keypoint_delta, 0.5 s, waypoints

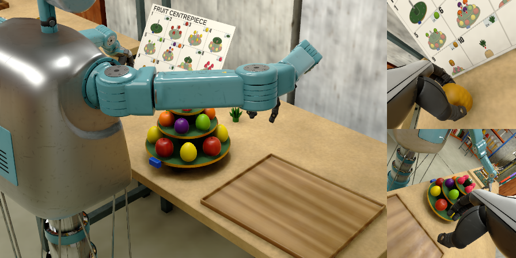R 178 815 1453, -1 100 0, -85 0 52, 42, tips 15 18 124, 21 75 126, 4 75 125. L -281 985 2098, 0 100 0, -36 0 -93, 47, tips 15 -14 124, 21 -76 125, 4 -77 125. Base. Camera 1897, -1 51 86, 100 2 0

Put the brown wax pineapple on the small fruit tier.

R500500500504500498496500502t500499500i500500500m500500500 L499479500506500517494500485t502470493i499520496m500512497 B500500500
